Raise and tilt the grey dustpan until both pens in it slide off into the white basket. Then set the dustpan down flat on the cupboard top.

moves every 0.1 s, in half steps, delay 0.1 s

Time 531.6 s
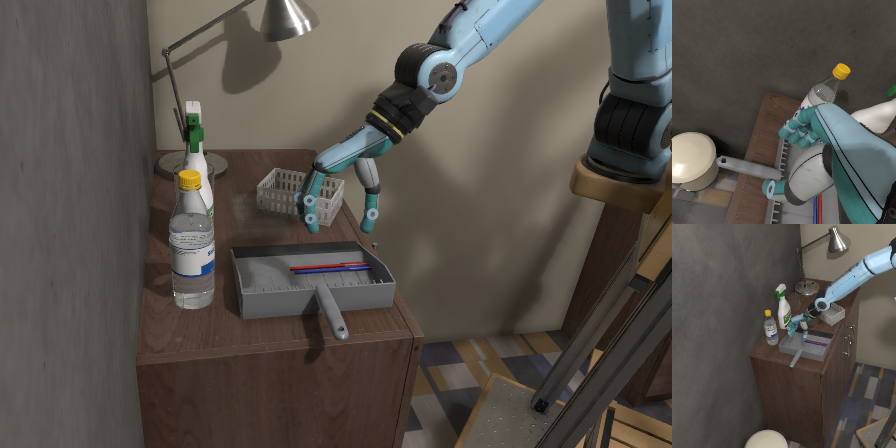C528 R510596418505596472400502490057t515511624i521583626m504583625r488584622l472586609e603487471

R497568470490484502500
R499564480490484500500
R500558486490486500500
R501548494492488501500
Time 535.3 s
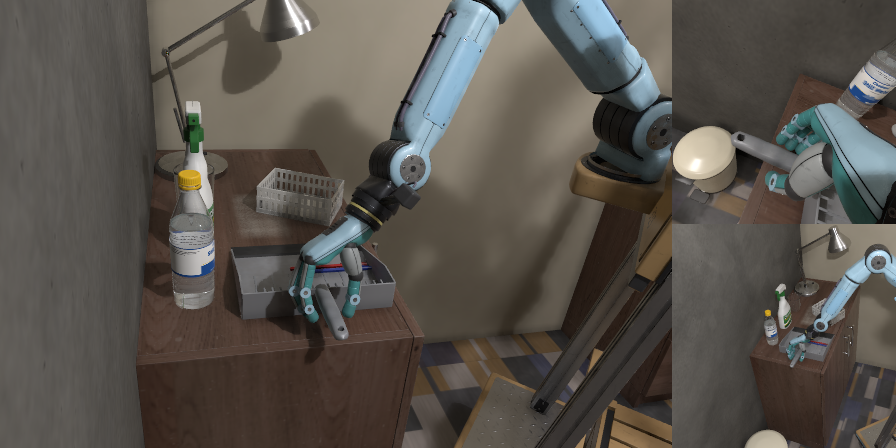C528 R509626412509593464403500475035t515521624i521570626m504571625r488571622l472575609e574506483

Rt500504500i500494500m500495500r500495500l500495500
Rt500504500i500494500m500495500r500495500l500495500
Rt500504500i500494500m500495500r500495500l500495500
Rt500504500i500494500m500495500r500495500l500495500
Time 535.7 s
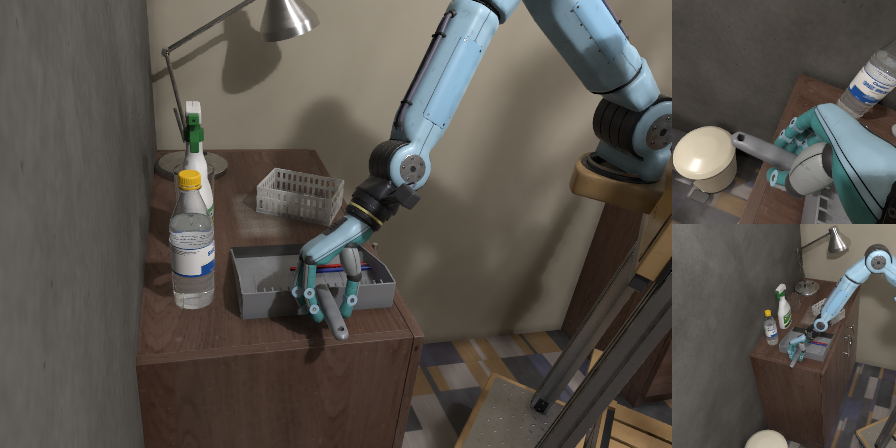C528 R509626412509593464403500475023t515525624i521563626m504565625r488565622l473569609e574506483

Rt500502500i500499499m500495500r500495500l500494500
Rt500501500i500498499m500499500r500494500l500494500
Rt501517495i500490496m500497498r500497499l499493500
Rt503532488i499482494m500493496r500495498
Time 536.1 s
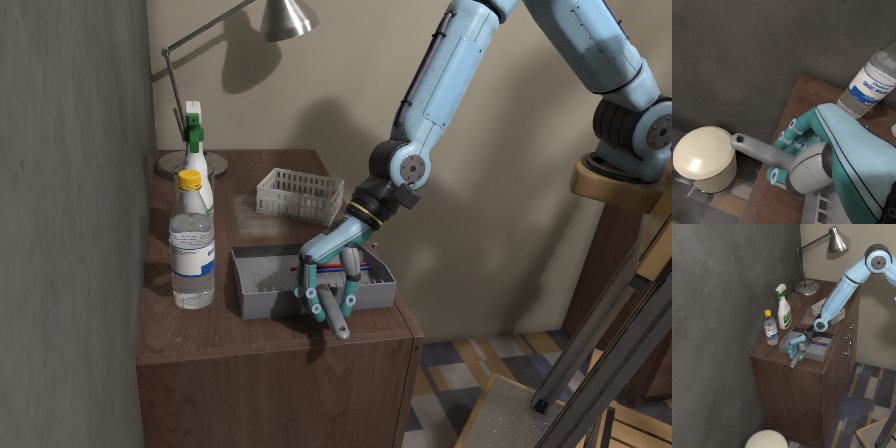C528 R509626412509593464403500475020t515526625i521561625m504561626r487560622l473563609e574506483

Rt505542481i499478491m500490495r501493497
Rt505540481r501494498
Rt505541481i495478490m501490496
Rt505541481i489479490m501492497
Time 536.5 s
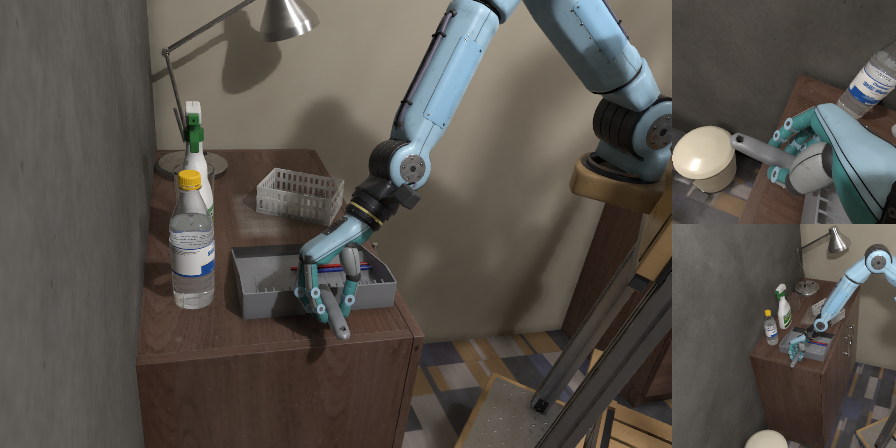C528 R509626412509593464403500475016t515527625i530557625m504559624r488559622l474559610e574506482

Ri490478490
Rt506541480m500491496r500494497l499498499
R502498500
R502494502
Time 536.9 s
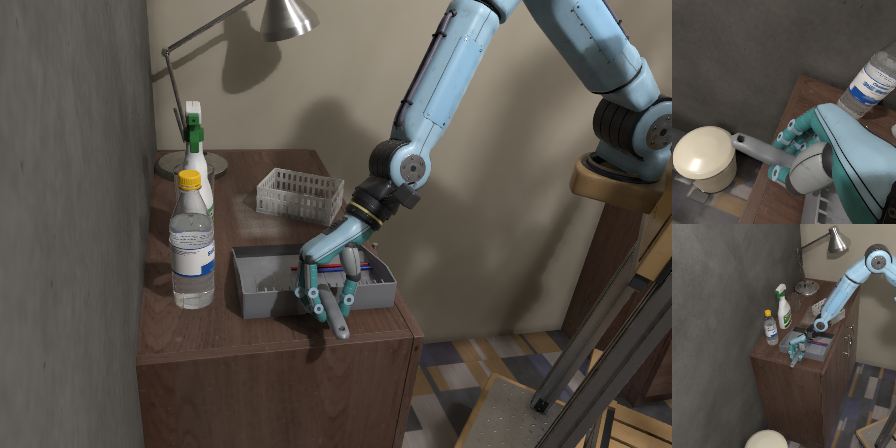C528 R509626412509593464403499474016t515528624i523559626m504559625r488559622l473559610e574506483

R502488502
R502478502
R502468502
R500462502
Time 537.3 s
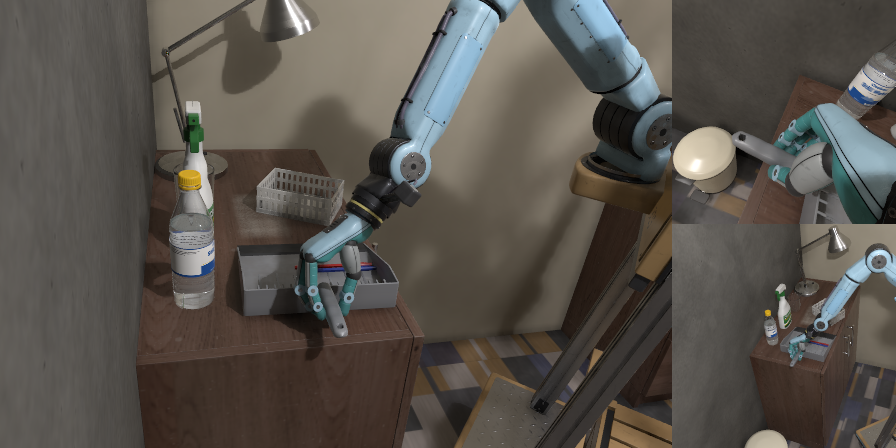C528 R509625412509593464403499474016t515529624i521559626m503559625r487559621l472559609e575505483

R501456504
R501452506
R501450508
R500450510
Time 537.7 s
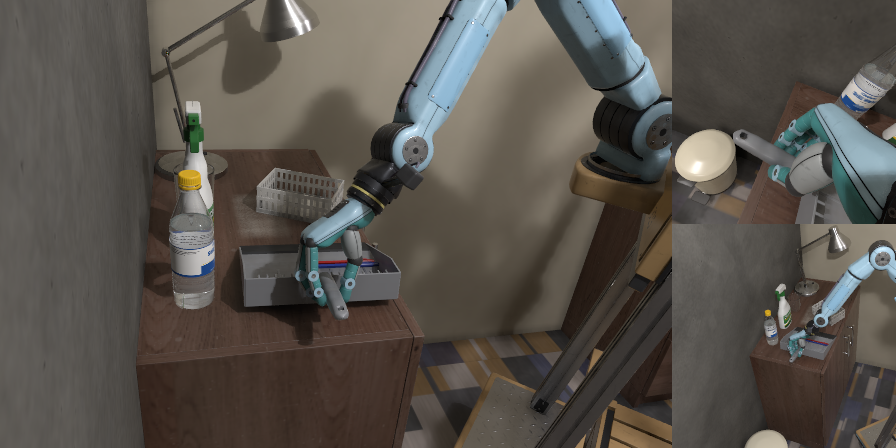C528 R509619412509593464403499475016t515529624i521559626m503559625r487559621l472558609e578501484

R498454512
R498458514
R498462514502500500500
R499466516
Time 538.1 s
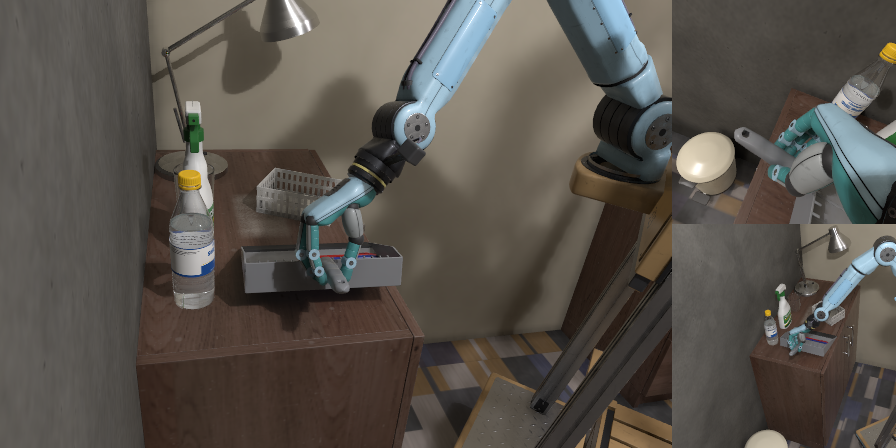C528 R508611414509593463403499475016t515529624i521559626m503559625r487558621l472558609e581497487

R498472514
R498476514
R500482512
R500486510t505540481m501490495l501500500
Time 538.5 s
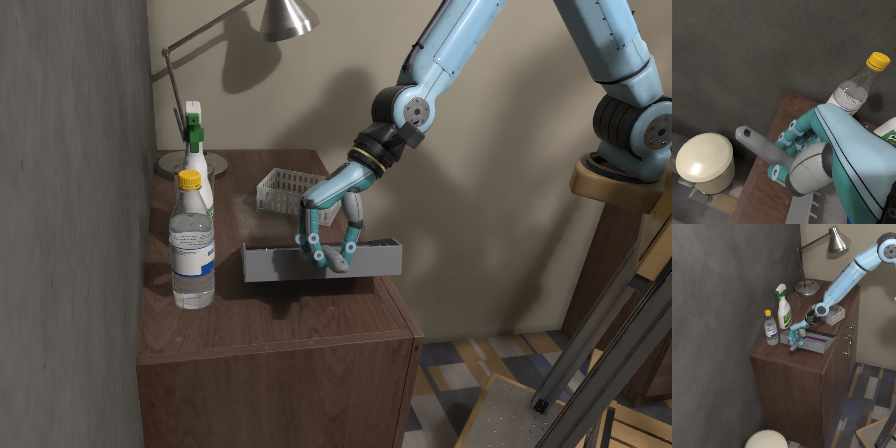C528 R508607417509593464403499475016t515529624i521559626m503559625r487558621l472558609e583495489

Rr501496499l501499500
hold
hold
R502498500502500500500
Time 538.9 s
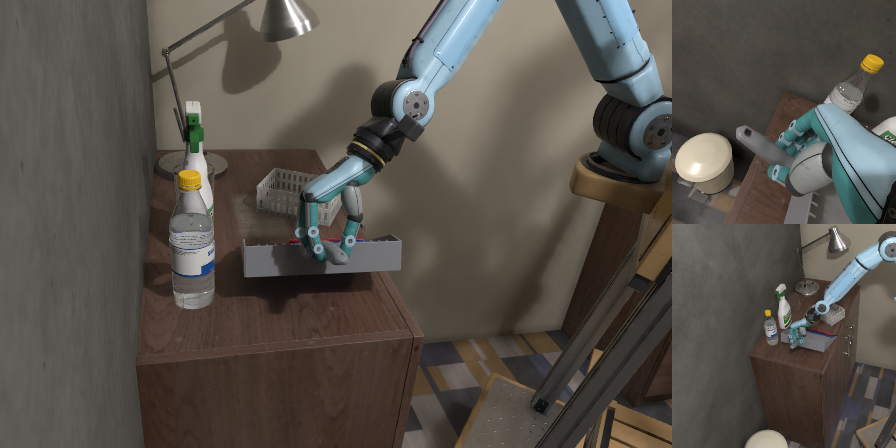C528 R507605418509593464403499475016t515529624i521559626m504559625r487559622l473558609e584494491

R504500497504500499500
R503504495506500501500
R505510493508500501500
R505516491510500500500
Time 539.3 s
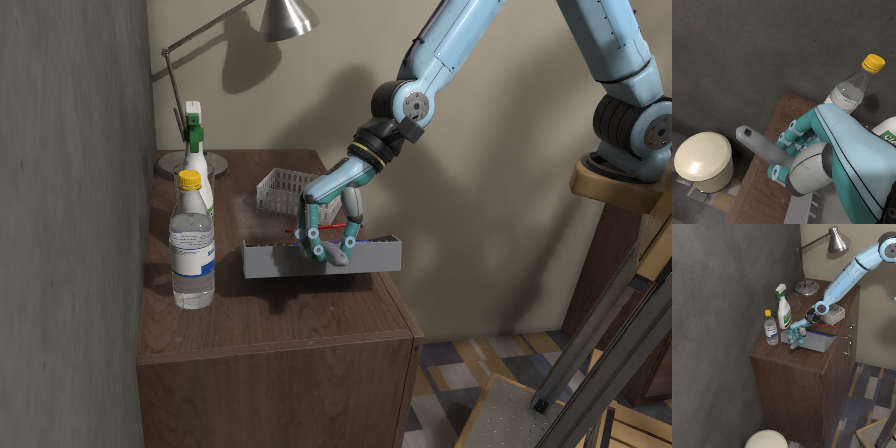C528 R508606418509593465403500475016t515529624i521559626m504559625r487559622l473557609e584494489

R504520489511500502500
R504524487512500502500
R504526485515500504500
R505528483517500503500
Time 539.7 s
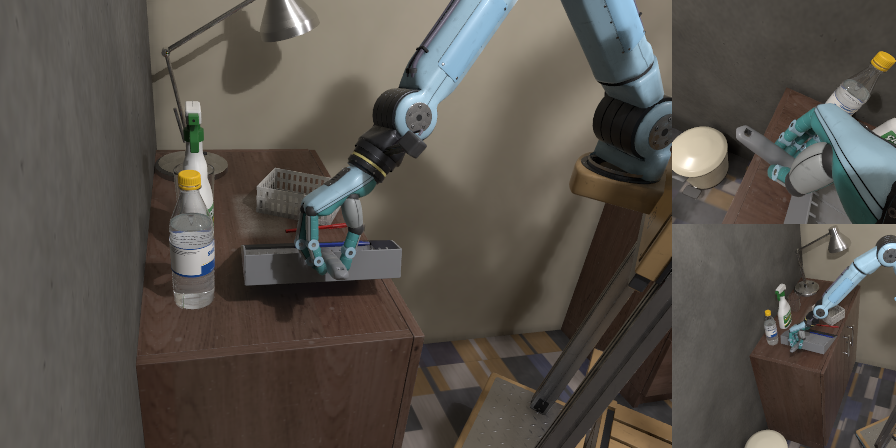C528 R508609416508595470403500475016t515529624i521559626m504559625r487559622l473557609e586495481

R505530483517500503500
R506534485517500503500
R504534487517500503500
R504534487517500503500
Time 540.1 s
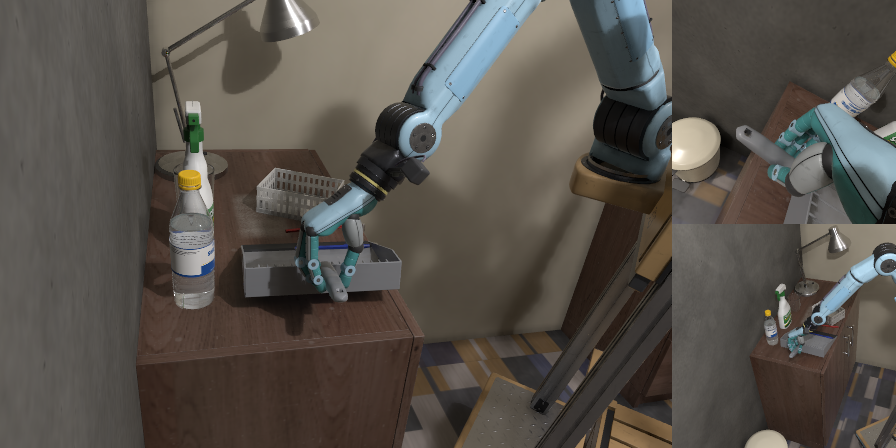C528 R508615414507598479403501475016t515529624i521559626m504559625r487559622l473557609e589498469

R504532487517500503500t504540481m501491496r501495498l499499500
R504530489515500504500
R505526491515500504500
R503522493512500502500
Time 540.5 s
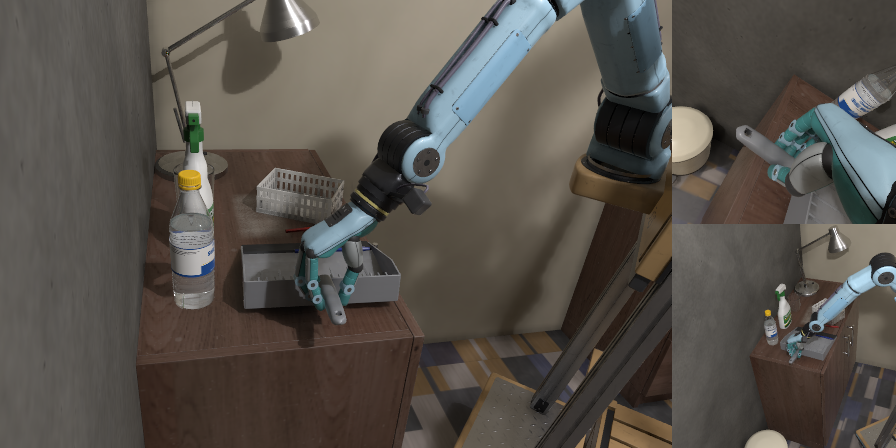C528 R508621412505599488403502475016t515529624i521559626m504559625r488558621l472557609e592502458

R503516493511500502500l500498500
R504512497
R504506499504500501500
Rl501497499
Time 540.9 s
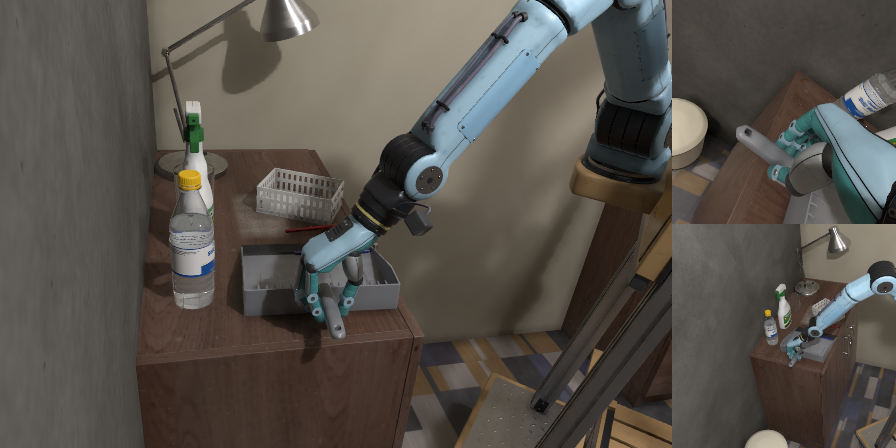C528 R509625411503600494403502475016t515529624i521559626m504559625r488558621l472556609e594505451

hold
hold
R502500500502502500500
R502500500504502499500
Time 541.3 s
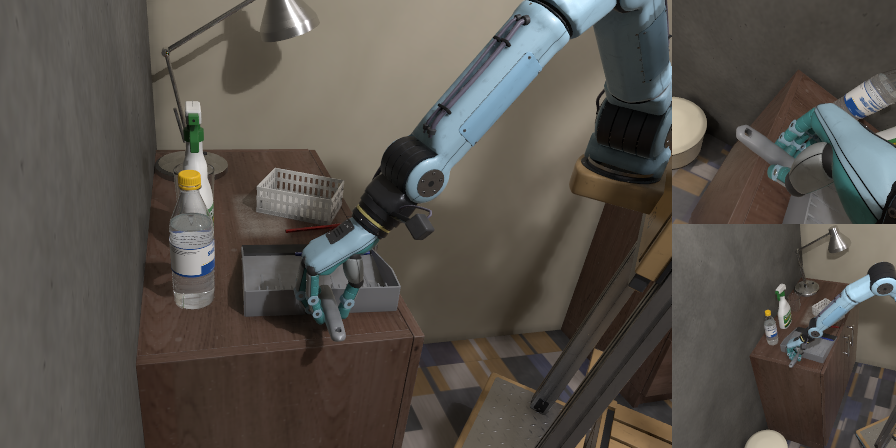C528 R509626411503600494403501474016t515528624i521559626m504559625r488558621l472556609e595506450

R502502500
hold
R502502502502500500500
hold
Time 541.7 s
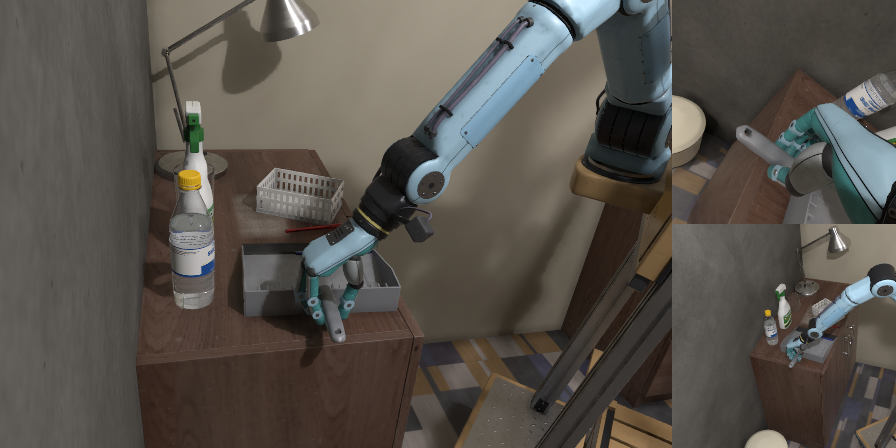C528 R509626411503600495403502475016t515528624i521559626m504559625r488558621l472555609e596506449

hold
R502496500
hold
Rt503540481r500496499l502498499
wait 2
